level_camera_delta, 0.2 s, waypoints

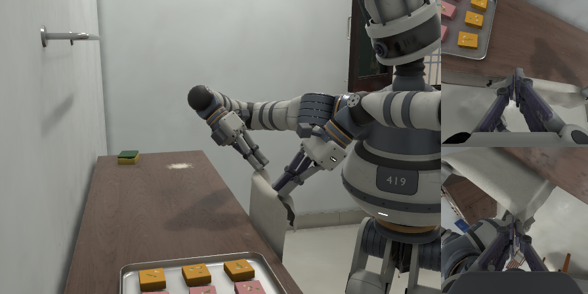R 94 312 1152, 65 71 -27, -35 59 73, 2. L 134 310 940, -65 75 10, -26 -34 90, 2. Camera 1238, 0 23 97, 100 1 0

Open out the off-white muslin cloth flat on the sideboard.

R500500500500500500502 L500500500500500500503
